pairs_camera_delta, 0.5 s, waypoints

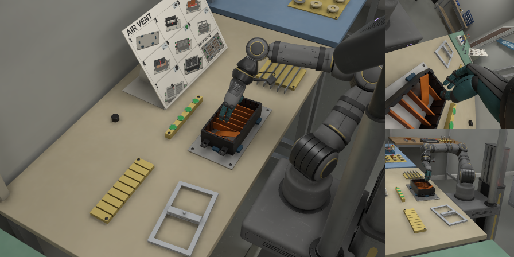R 102 -37 1365, -21 65 73, -51 56 -65, 12, tips 13 27 105, 20 52 106, 5 52 106. Base. Camera 1922, -2 -70 -71

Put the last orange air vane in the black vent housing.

position x=+7 y=+4 z=-4 rotation rx=-2.2 ry=+8.2 rz=-9.4 grip=+1 thumb thumb_x=+0 thumb_y=+0 thumb_z=+0 index index_x=+0 index_y=+1 index_z=+0 middle middle_x=+0 middle_y=+0 middle_z=+0
